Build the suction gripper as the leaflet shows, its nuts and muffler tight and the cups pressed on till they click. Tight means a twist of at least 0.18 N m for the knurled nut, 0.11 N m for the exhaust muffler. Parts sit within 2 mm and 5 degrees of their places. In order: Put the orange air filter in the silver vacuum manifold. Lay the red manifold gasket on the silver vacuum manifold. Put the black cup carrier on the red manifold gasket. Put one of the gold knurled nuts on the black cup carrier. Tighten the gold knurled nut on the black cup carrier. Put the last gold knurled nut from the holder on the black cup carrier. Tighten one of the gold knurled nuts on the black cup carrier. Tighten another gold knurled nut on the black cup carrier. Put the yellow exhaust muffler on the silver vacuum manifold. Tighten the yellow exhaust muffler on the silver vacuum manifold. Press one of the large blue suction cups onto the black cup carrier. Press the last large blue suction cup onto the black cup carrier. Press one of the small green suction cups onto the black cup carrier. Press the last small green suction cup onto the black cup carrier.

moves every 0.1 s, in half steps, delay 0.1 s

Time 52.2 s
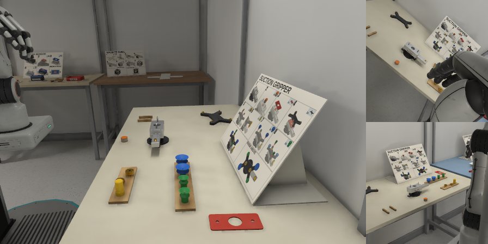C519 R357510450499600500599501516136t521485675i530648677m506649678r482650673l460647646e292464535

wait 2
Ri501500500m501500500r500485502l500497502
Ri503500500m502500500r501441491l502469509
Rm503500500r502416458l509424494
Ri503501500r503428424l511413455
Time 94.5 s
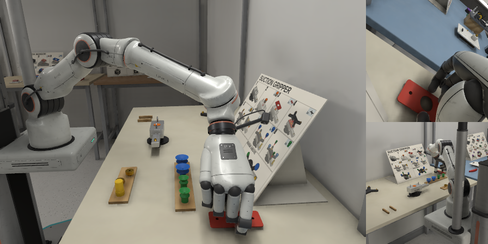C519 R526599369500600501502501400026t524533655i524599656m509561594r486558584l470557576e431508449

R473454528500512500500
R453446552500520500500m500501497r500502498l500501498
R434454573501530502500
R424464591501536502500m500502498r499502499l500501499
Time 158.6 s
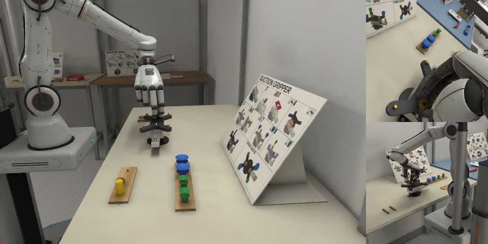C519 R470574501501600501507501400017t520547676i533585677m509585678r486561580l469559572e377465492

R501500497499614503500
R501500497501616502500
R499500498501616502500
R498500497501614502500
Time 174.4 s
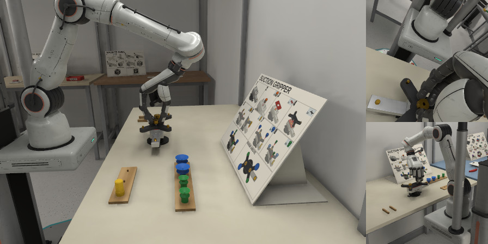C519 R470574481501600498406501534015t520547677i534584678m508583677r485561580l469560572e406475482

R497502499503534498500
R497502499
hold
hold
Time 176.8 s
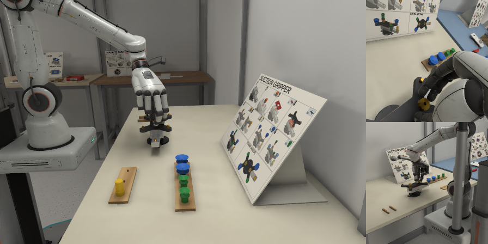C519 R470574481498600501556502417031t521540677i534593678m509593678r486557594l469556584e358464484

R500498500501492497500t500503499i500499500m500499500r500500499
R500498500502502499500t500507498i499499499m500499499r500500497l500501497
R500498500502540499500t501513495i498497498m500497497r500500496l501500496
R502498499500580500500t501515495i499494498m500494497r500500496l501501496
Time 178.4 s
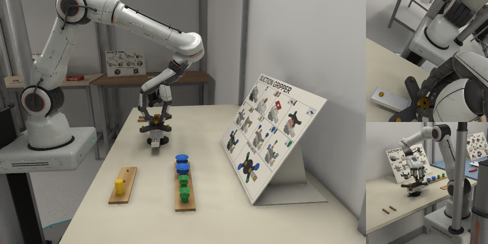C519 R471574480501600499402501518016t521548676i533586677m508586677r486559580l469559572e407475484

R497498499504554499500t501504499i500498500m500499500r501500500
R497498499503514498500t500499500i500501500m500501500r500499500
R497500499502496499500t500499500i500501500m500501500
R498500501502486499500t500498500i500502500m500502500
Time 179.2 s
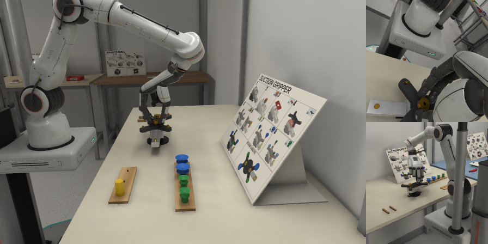C519 R470574480502600501402502519027t521543677i534592678m508591677r486559581l469559573e406475484

R498500501498390501500r500499509l501498508
R498498501497390499500l501499505
R498496501497390499500m501501501r500500506l501500504
R497498499497392499500r500500503l501500502
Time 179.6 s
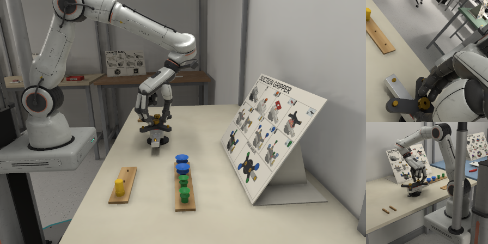C519 R471574481501600502414502448031t521540677i534593678m508593677r486557590l469556580e400472490

R497498499497390499500i500501500r500500503l500500502
R497496499497390499500l500500502
R497496499499392498500l500499502
R497496499499392498500
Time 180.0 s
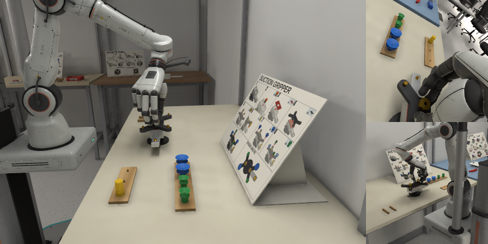C519 R471574481499600502481501402032t521540677i534593678m509594678r486557593l469556583e382466490

R497496499501394497500l501499501
R497498499501408497500t500503500i500498500m500496500
R497498499499442496500t500509500i500492500m500491500
R497496499499476496500t500511500i500489500m500488500
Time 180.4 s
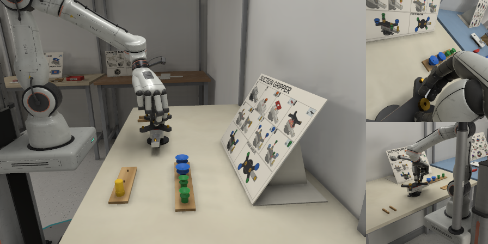C519 R471574481497600501556502417031t521540677i534593678m509593678r486557594l470555584e358464484

R500496500501490497500t500505500i500490500m500494500
R499500498502494499500t500499500i500495500m499500499
R499500498t501507498i499499499m499495497r500500499
Rt501514496i499497498m499492497r500500496l500501497
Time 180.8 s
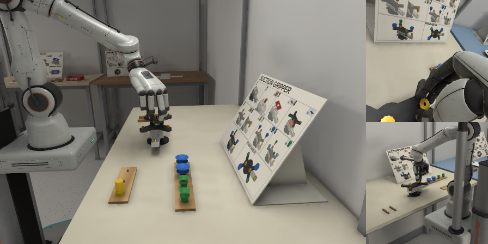C519 R470574481499600500567501425019t521545677i534584679m509586679r486557594l470555584e353464483

Rt501517495i498496498m500491497l501501496
Rt501513496m500493497r500500496
Rm500493497r500500496l501501496
Rr500500496
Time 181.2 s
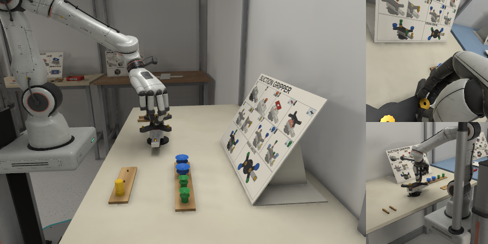C519 R470574481499600501566501425017t521547677i533585678m509585678r486557590l470556580e353464483

R501498497r500500496l500501497
Rr500501496l500501497
hold
Rt501514496r500501496l500501497
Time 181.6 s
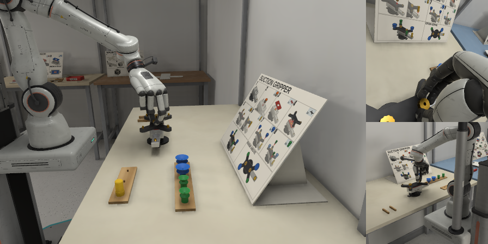C519 R470574481499600501566501425017t521547677i533585678m509585678r486558585l470558576e353464483

Rt501516495i499494498m500492497r499501496l500501497
Rt501518495
R501498497500522500500r499502498l500501498
R502498499500564500500i499494498
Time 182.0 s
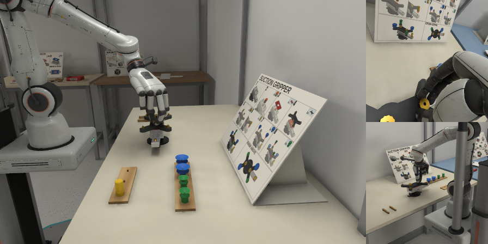C519 R470574481499600501566501425017t521547677i533584678m509585678r486559581l469559573e353464483

R503498498500596500500r500502499
R503500498498608501500
R502500499499612503500
R502500499499614503500
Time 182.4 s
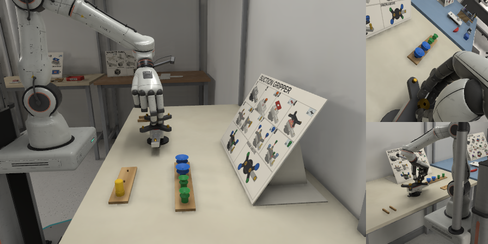C519 R471574481501600501509501400017t520547677i533584678m509585678r486560580l469560572e372464488

R501500497499614503500
R501500497501616502500
R501500497501616502500
R501498497504614502500
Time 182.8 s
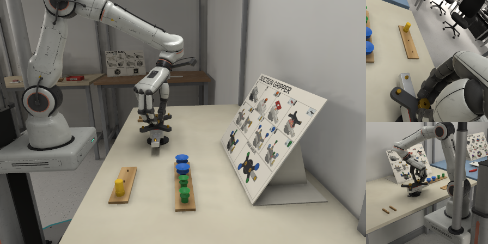C519 R471574481502600500429501429016t520547677i534584678m509586679r486561580l469560572e396470491

R501498497503612501500
R498500497503612501500
R498498497503610501500
R499498498503604501500
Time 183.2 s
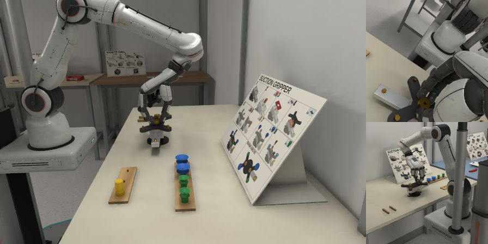C519 R471574480501600499400501507016t520548677i534585678m509586679r486561580l469560572e407475485

R499498498503576498500t501508498i499496499m500495498
R497498499t500499500i500499500m500499500
R497498499503502498500i500501500m500501500
R498500501502492499500t500498500i500502500m500502500
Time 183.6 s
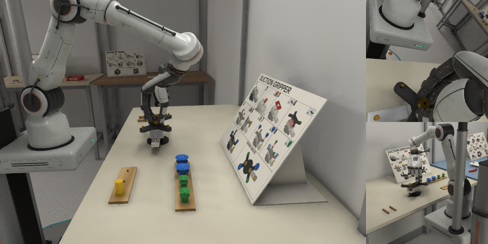C519 R470574480500600499419501558017t520547677i534586678m509587679r486561580l469560572e405474479

R500500500499472498500t500499500i500502500m500502500
R498498501499436498500t500498500i500503500m500503500
R498498501500410500500t500494500i500507500m500507499r500500504l501498504
R498500501498398501500t501494500i500505500m500506499r500498505l500498504
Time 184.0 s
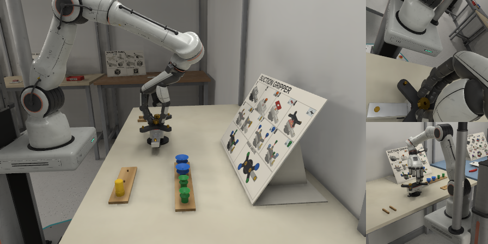C519 R470574480502600500407501536022t520545677i534588678m509589679r486561580l469560572e406475481

R498500501498392501500m500503499r500497510l501497508
R498498501498390501500l500499505
R498498501497390499500m500499500r500500505l500500505
R498498501497392499500m500499500r500500503l500500502
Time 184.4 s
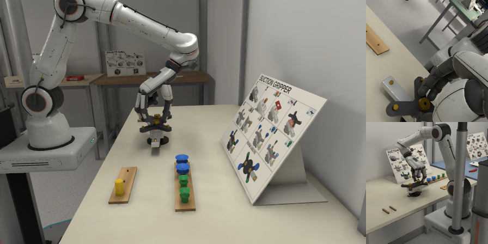C519 R471574480501600502410502457033t521540677i534593678m509594678r486557589l469556579e402473489

R497498499497392499500r500500503l501500502
R497498499497390499500l501500502
R497496499497390499500r500499502l501500502
R497496499499390498500l501499502
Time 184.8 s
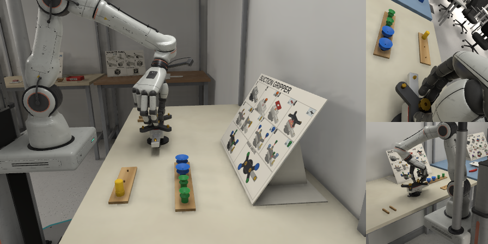C519 R471574481499600502470502404033t521539677i534593678m509594678r486558593l469557582e385467490

R494498499501394497500r500500501l500499501
R494498499501398497500l500499501
R497498499499422496500t500506500i500494500m500494500
R497498499499460496500t500512500i500488500m500489500
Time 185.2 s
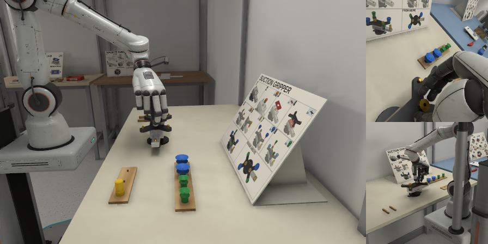C519 R471574481498600501549502413033t521539677i534593678m509593678r486557594l469556584e361464484

R498498501501486497500t500502500i499499500m500499500
R500498500501494497500t501506498i499498499m500498499r500500498l501500499
R501498497499518498500t501511496i499498498m499498498r500500496l501501496
R499498498500562500500t502516495i499493498m499493497r500500496
